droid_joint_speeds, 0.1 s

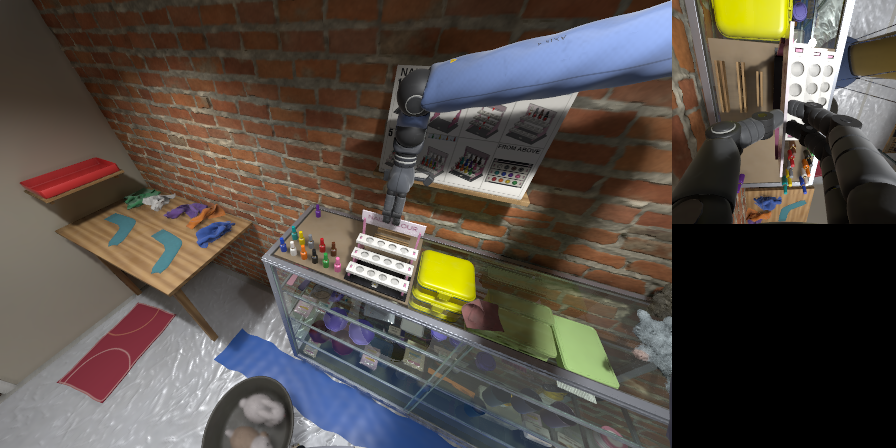R joints 122 36 -120 111 -72 25 6, 704 -190 1317, -8 2 -100, -91 42 8, 0, tips 0 -11 175, 15 11 177, -15 11 177. Torso joints 943. Base. Head 0 40. Camera 143 -7 1768, 76 0 -65, 0 -100 0

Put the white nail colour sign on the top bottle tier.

[-0.02, 0.01, 0.00, 0.01, 0.01, -0.03, 0.01, 1.00, 0.000, 0.000, 0.000, 0.000, 0.000, 0.000, 0.000, 0.000, 0.000, 0.000, 0.000, 0.000, 0.00, 0.00, 0.00]
